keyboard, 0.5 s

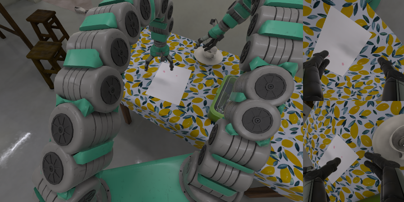R 292 567 748, -44 89 13, 85 36 37, 57, tips 0 -40 146, 12 34 147, -12 34 147. L 40 586 600, 0 100 -2, -99 0 -10, 119, tips 0 69 146, 12 -68 147, -12 -68 147. Camera 731, 0 84 55, 100 0 0

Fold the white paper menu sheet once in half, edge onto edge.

R> a38 f30 s48 k15 q8 j7 x6 thumb 0 1 0 L> d71 f70 w33 e20
